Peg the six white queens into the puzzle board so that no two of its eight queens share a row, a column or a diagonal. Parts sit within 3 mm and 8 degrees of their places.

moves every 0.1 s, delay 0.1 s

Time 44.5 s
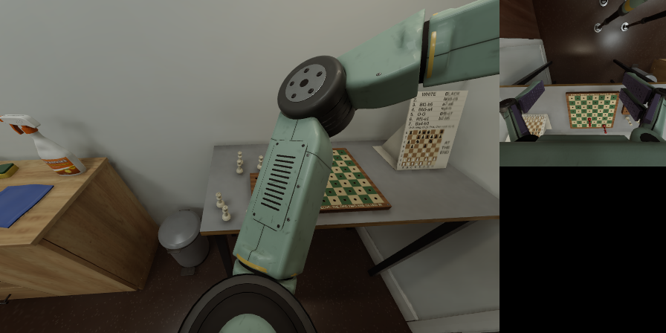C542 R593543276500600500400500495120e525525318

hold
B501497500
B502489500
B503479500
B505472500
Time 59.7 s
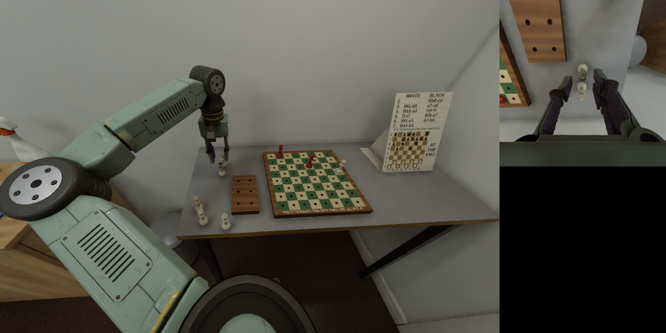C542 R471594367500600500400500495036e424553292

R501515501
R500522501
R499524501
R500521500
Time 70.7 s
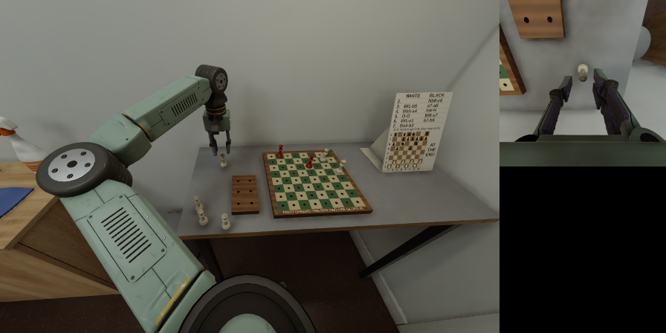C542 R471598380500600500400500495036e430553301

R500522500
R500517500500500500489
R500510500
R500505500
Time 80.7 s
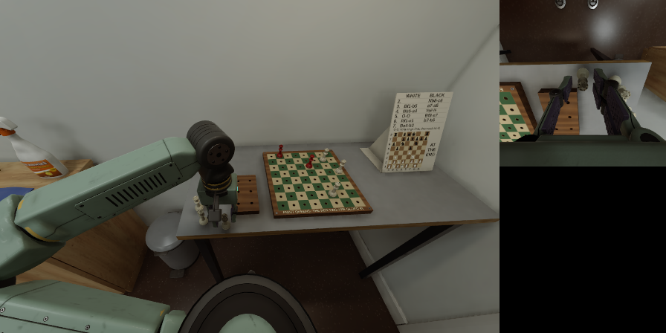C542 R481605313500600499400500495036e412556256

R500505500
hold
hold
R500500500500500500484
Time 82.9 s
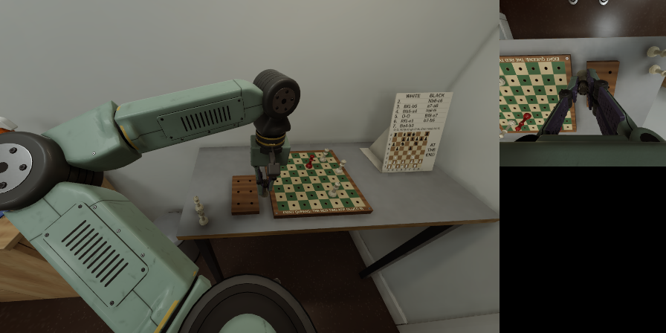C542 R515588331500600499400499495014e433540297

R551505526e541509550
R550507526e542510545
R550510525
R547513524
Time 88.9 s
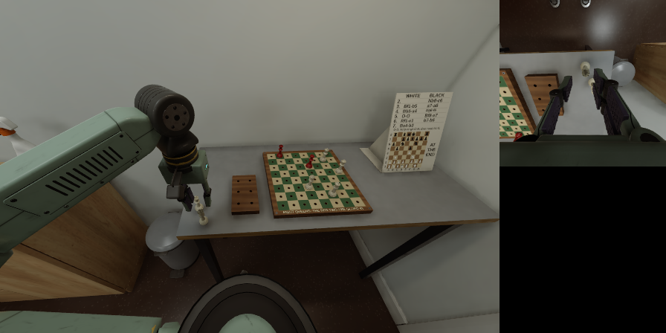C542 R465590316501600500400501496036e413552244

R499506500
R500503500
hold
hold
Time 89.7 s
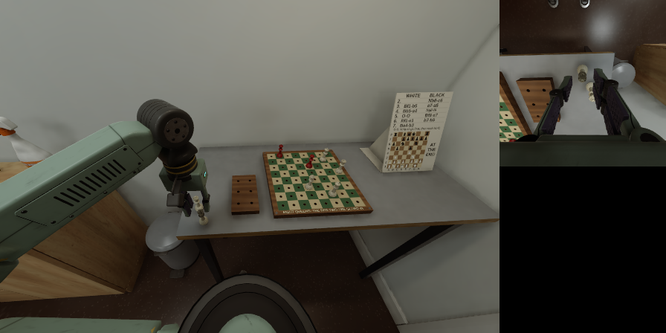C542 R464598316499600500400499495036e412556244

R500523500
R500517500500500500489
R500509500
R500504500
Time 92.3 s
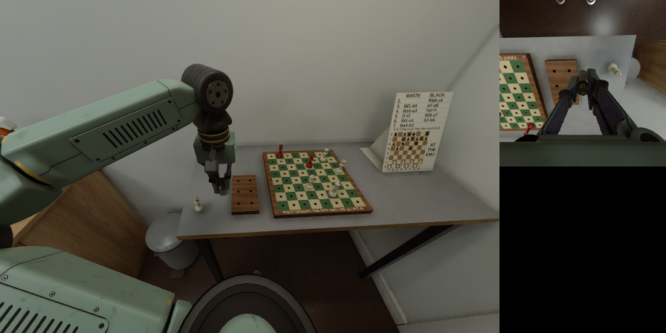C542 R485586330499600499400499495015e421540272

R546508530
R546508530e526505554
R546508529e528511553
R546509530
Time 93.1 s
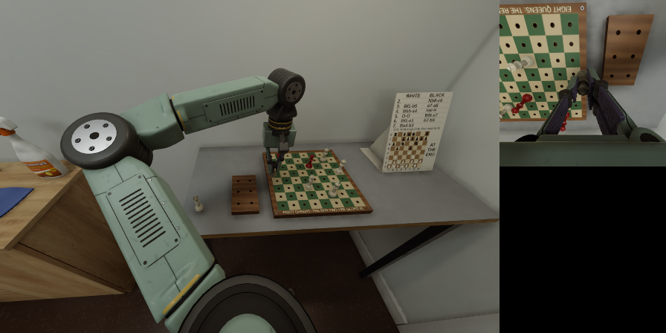C542 R522594355500600499400500495015e445543311

R506516505
R501511501
R500506500
R500503500
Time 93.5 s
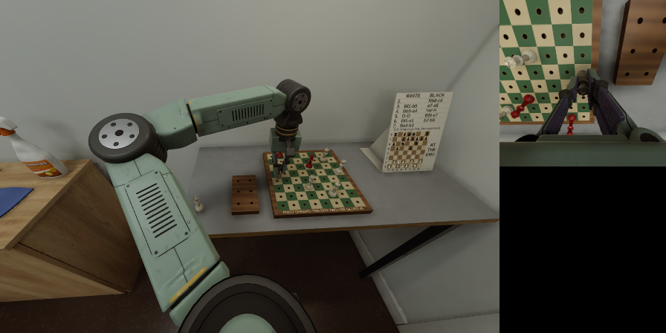C542 R524600357500600500400500495015e445545313

hold
hold
hold
R499501500
R499503500
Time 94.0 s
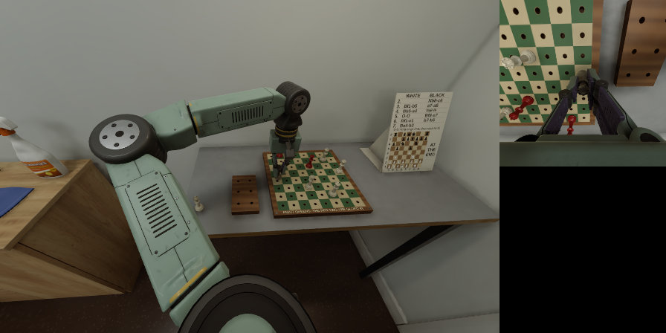C542 R524601357500600500400500495015e445546313

R499505499
R500505499
R500505500
R500505501
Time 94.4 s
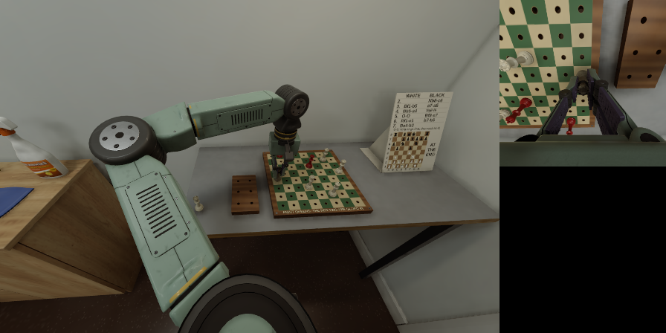C542 R524603357500600500400500495015e445547313

R500505500
R500504500
R500504500
R500505500
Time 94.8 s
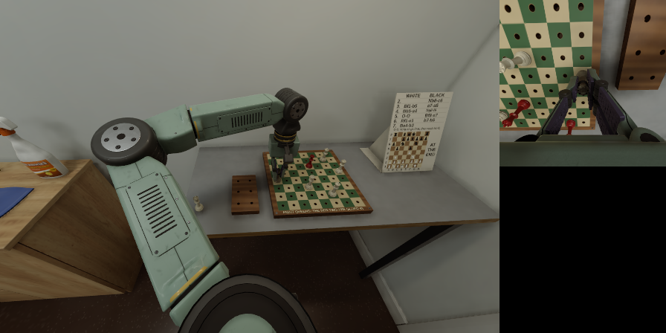C542 R524604357500600500400500495015e444547313

R500504500
hold
hold
R500501500500500500521
hold
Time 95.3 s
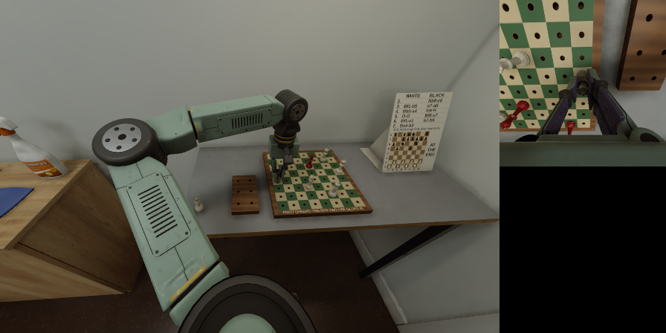C542 R524605357500600500400500495015e444548314

hold
hold
R500499500
hold
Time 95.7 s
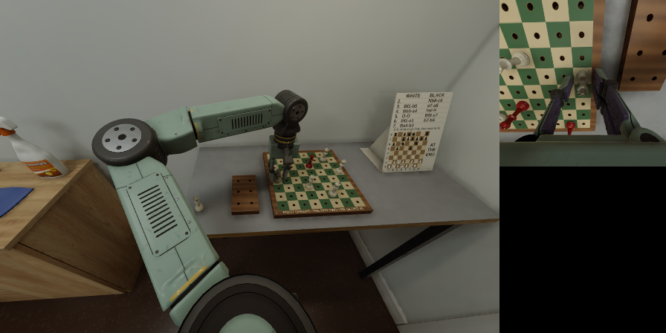C542 R524605357500600500400500495036e444548314

hold
hold
R500492500
R499482499
R496468498
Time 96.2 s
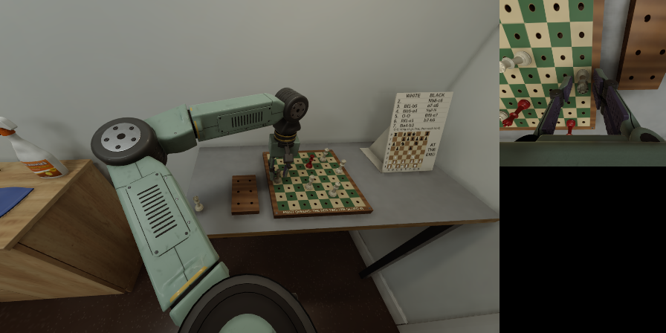C542 R524601356500600500400500495036e445546313

R490460496
R479460491
R468465486
R459478483
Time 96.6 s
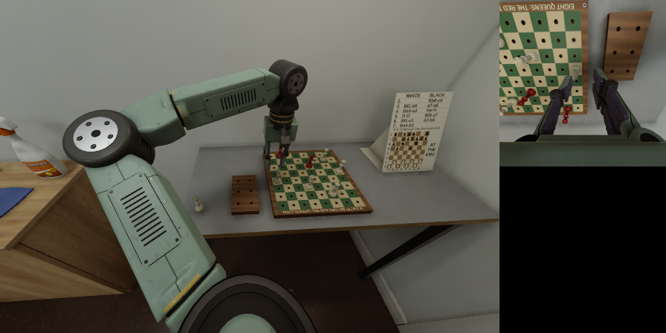C542 R517587354500600501400500495036e442541308

R452489480e468502463
R450498479e466508460
R449503478e467513459
R449505478e470516459
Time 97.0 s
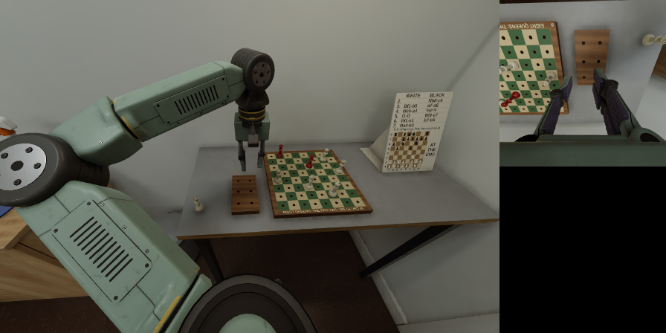C542 R498582345501600501400501495036e429542293

R448506478e473517457
R448506478e478509451
R450507479e484502448
R452508480e487504451
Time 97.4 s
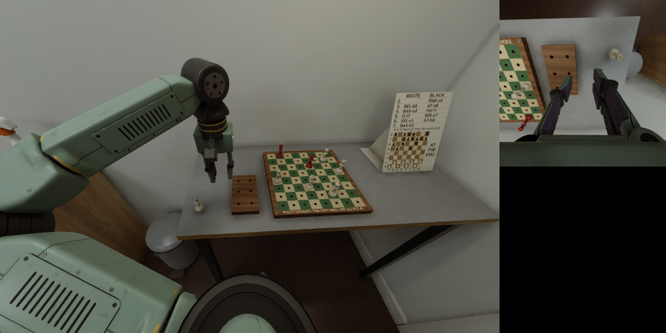C542 R475585335500600501400501495036e418548273

R458511482499501500500e493500455
R468514486e496500464
R478515490
R489512496
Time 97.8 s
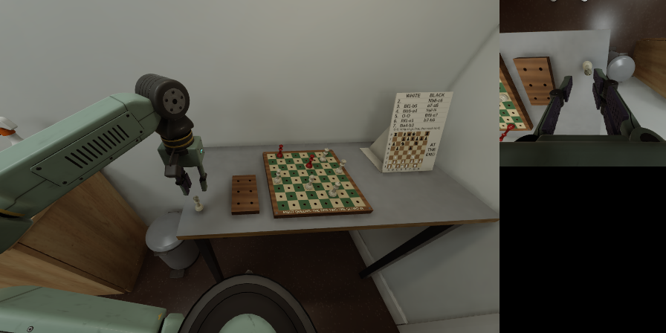C542 R459589328501600500400501496036e414549253

R495510498
R499506499
R500503500
hold
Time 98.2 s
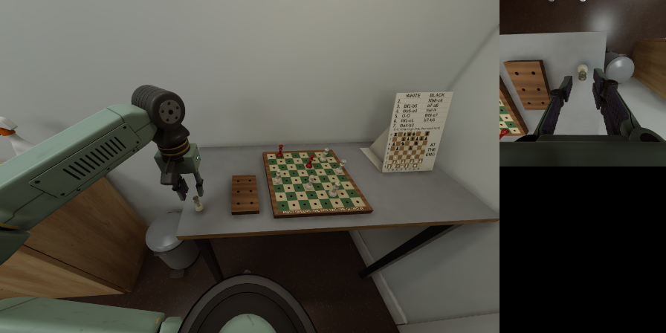C542 R457593327501600500400501496036e413552250

hold
R500500500
hold
R500501500
R500507501
R501515503500500501500
R501522503
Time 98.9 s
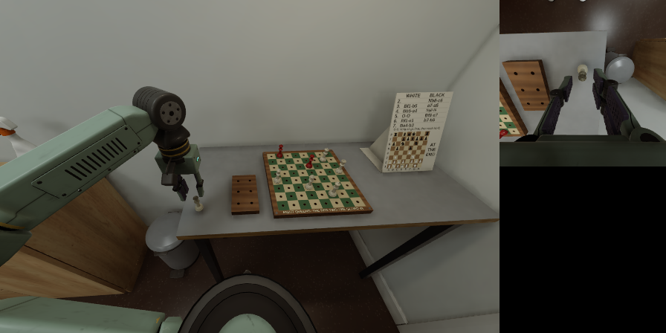C542 R457595327500600500400500496036e413554251

R501525502
R500523501500499500500
R500517500500499500489
R500510500
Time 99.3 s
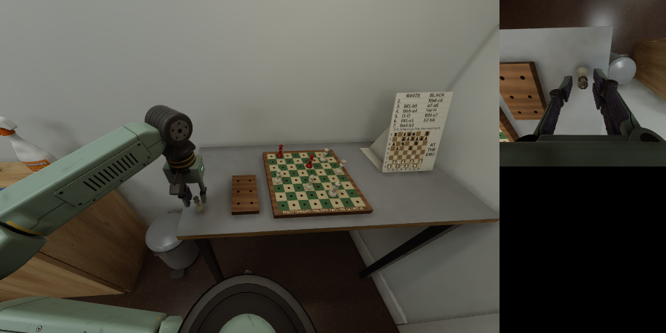C542 R457604328500600500400500495036e412557251

R500505500
hold
R500500500
R500500500500500500484
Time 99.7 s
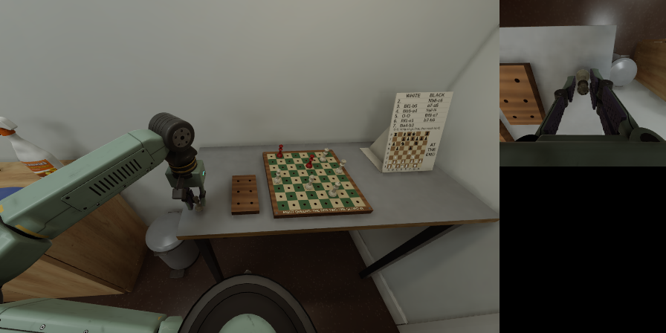C542 R458607328500600500400500495025e411559251

hold
hold
hold
hold
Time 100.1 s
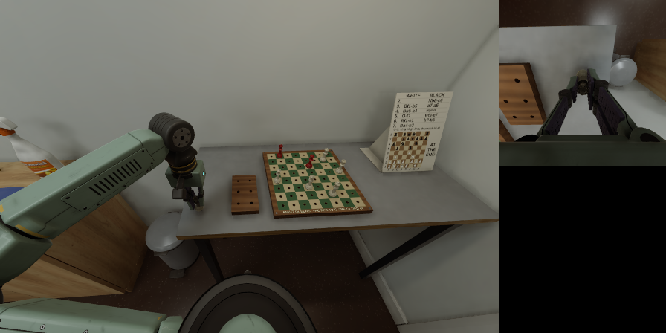C542 R458607328500600500400500495014e411559251

hold
hold
hold
R500492500
R502482500
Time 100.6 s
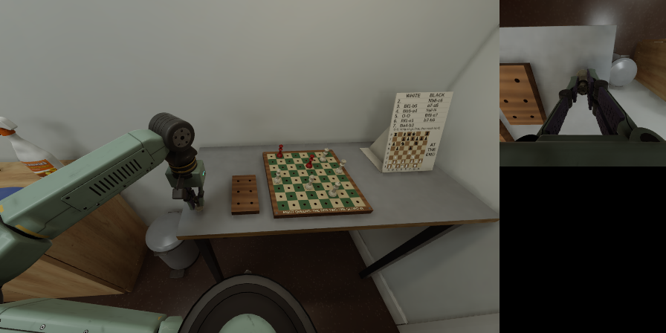C542 R458606328500600500400500495014e412558251

R509471500e505481504
R519464501e507475510
R532467501e509475519
R543474501e511475525
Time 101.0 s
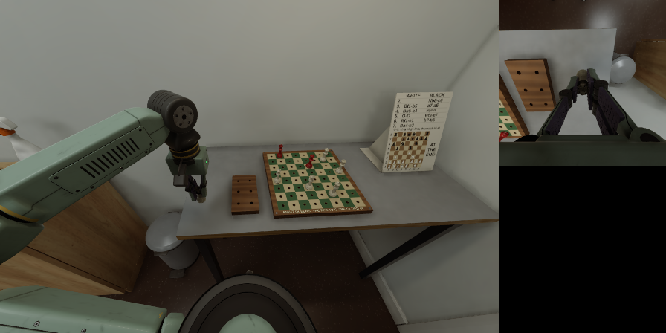C542 R465593328499600500400499495014e414549256

R550483501e514476529
R552490501e515479532
R554495502e514490540
R555499502e515498546
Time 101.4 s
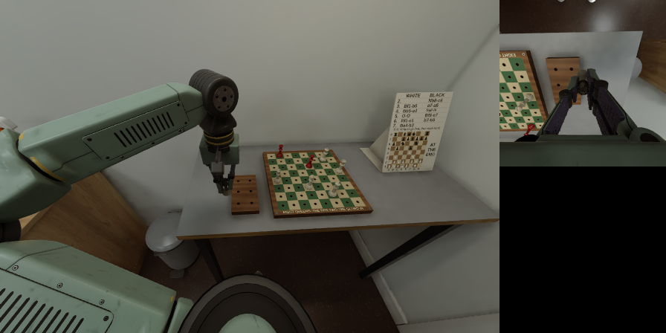C542 R488587329499600500400499495014e421540271

R554503501500501499500e518504550
R553504501e522503549
R555505502e527505552
R555505502e532505551
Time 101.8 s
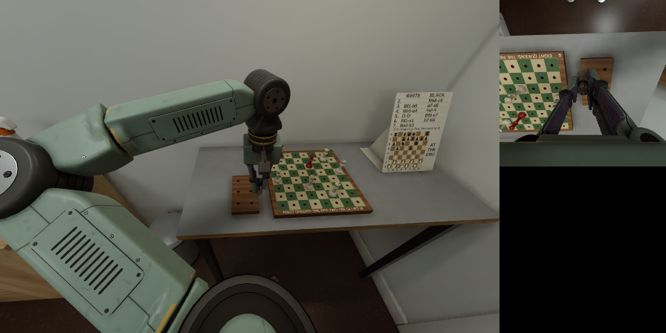C542 R508588330499600500400499496014e427540287

R554507501501500499500e535502545
R553509501e538507544
R550511502e538507539
R544515502
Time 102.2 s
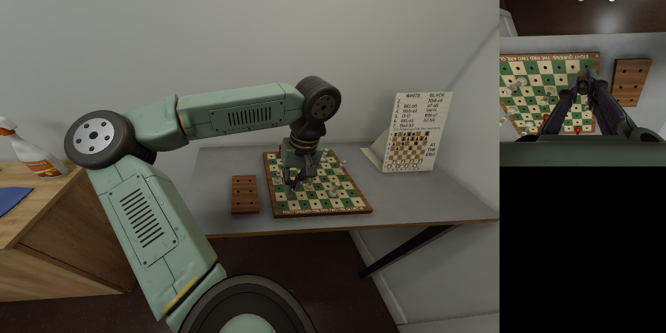C542 R534592331499600500400499496014e447542313

R532516501
R521516500
R509514501
R502510501
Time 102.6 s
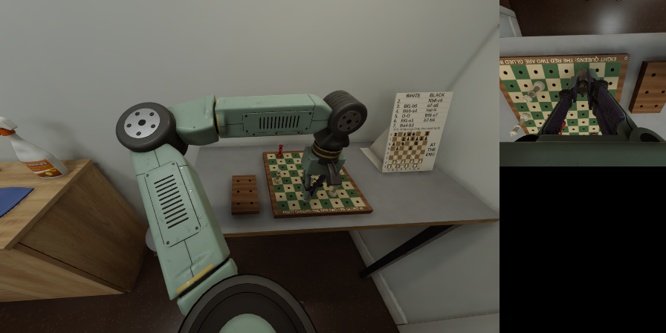C542 R544598331500600500400500496014e455543319

R500506500
R500503500
hold
hold
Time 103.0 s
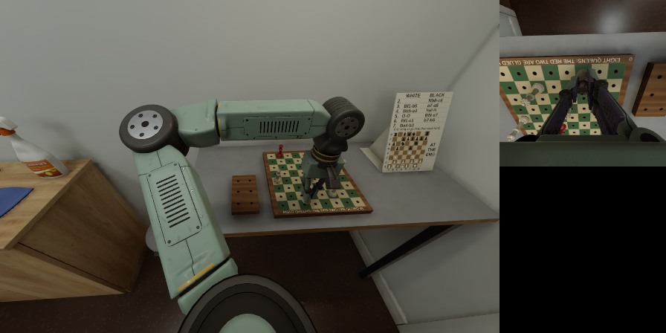C542 R544600332500600500400500496014e455544319

hold
R500501500
R500503500
R500505500
R500505500
R500504500
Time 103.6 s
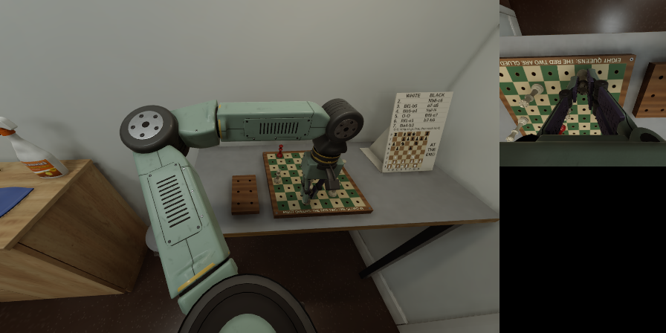C542 R544602332500600500400500496014e455544320

R499505500
R499505500
R500505500
R500505500
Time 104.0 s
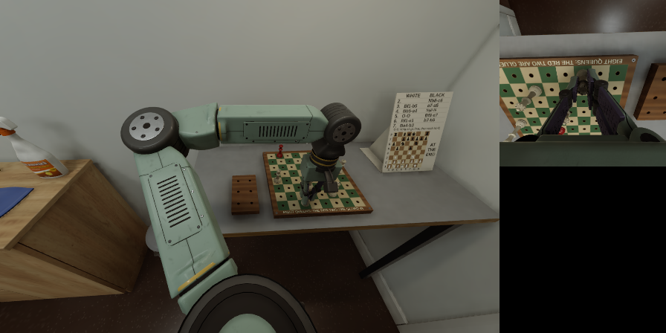C542 R544604331500600500400500496014e454545320

R500505500
R500504500
hold
hold
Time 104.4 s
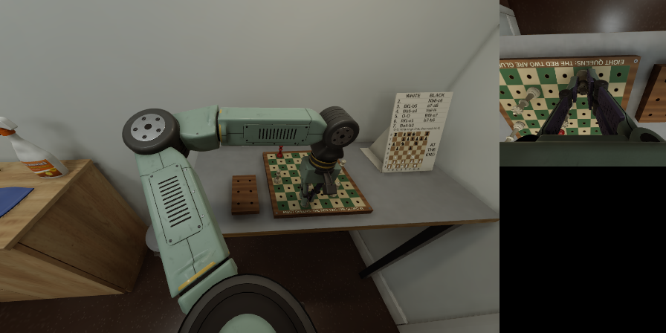C542 R544605332500600501400500496014e454546320

R500501500500500500522
R500500500
hold
hold
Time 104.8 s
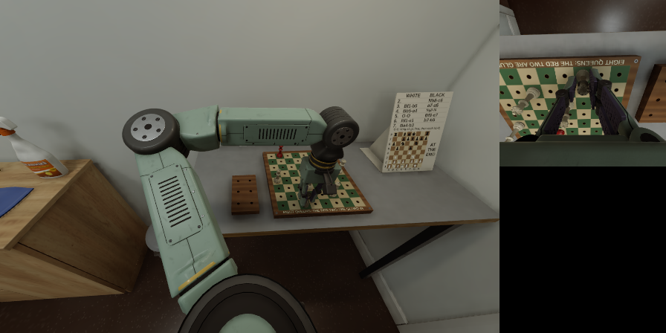C542 R544605332500600500400500496030e454546320

hold
hold
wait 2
R500492500
R500483500
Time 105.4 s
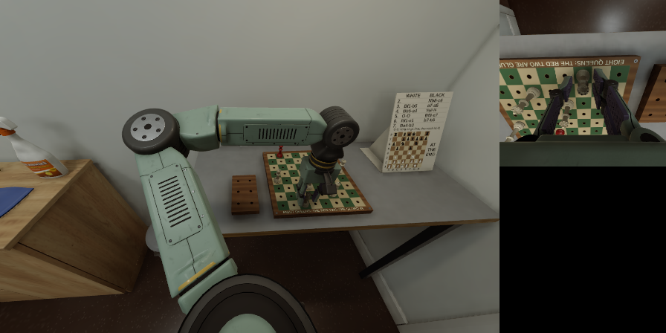C542 R544605331500600500400500496036e454546320

R500470500e502497500
R500460499e504501503
R499454496
R497452492
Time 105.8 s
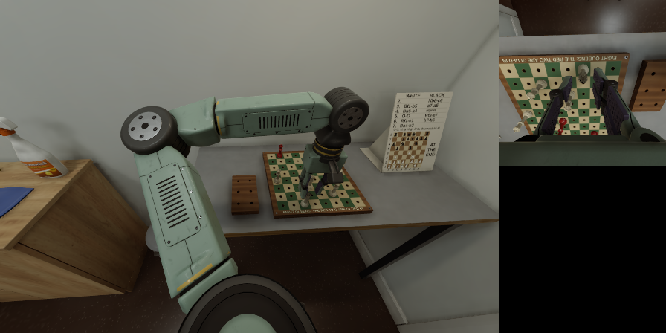C542 R544593331500600501400500496036e455545320

R493461484
R490472477
R490483477
R492490480
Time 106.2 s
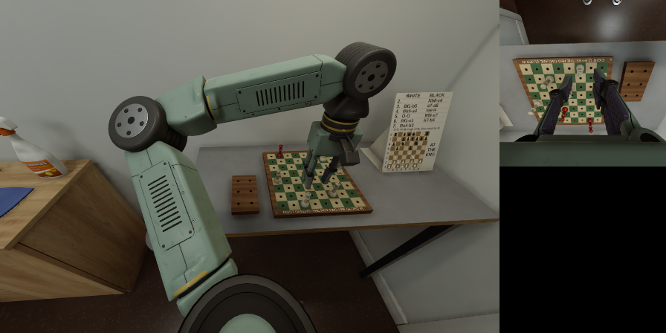C542 R541576325500600501400500496036e454538316

R494495485
R496497491
R498498495
hold
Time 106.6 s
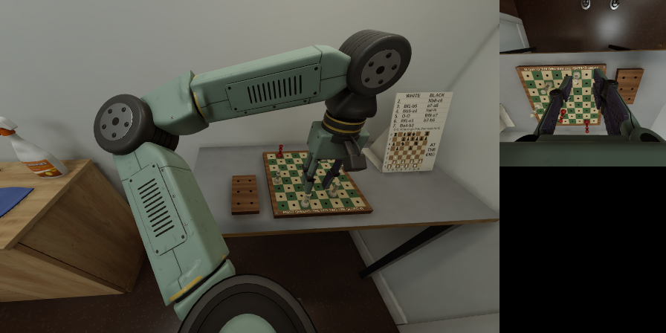C542 R539573318500600501400500496036e452537314

R500500499
hold
hold
hold
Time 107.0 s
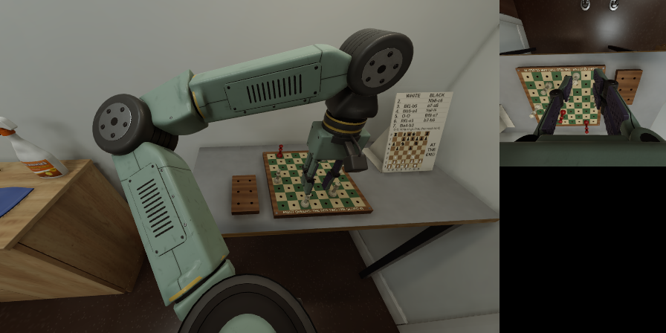C542 R539573318500600501400500496036e452537314

hold
hold
hold
hold
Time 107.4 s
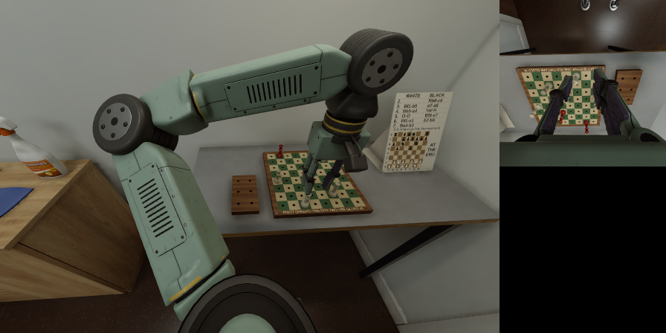C542 R539573318500600501400500496036e452537314

hold
hold
hold
hold
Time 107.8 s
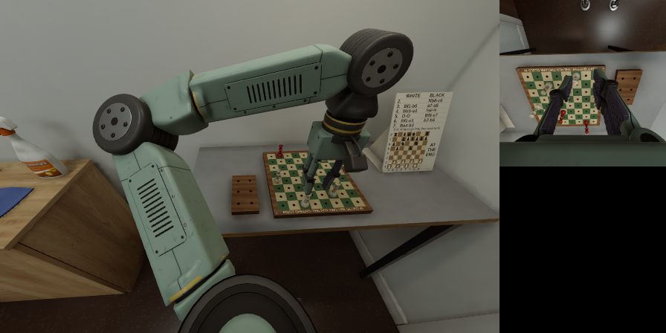C542 R539573318500600501400500496036e452537314

done
